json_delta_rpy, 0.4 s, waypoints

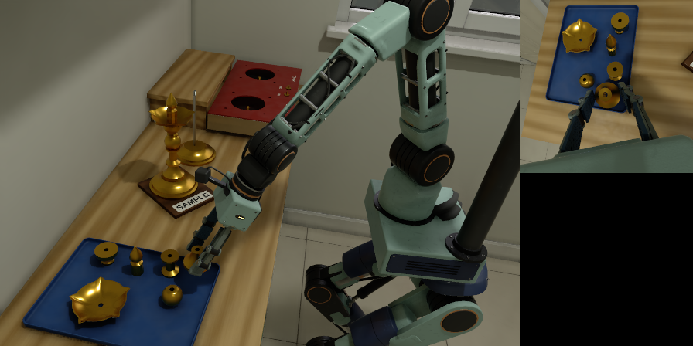R 502 242 79, 45 13 -88, 26 -97 -1, 54. Base. Camera 390 887 739, 0 -82 -57, -99 -6 9

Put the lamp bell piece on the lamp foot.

{"arm": {"position": {"x": -20.5, "y": -118.6, "z": 78.3}, "rotation": {"roll": -0.2, "pitch": -0.1, "yaw": -9.7}, "grip": 0.33}, "base": {"forward": -0.1, "left": -0.2, "turn_left": 0.0}}
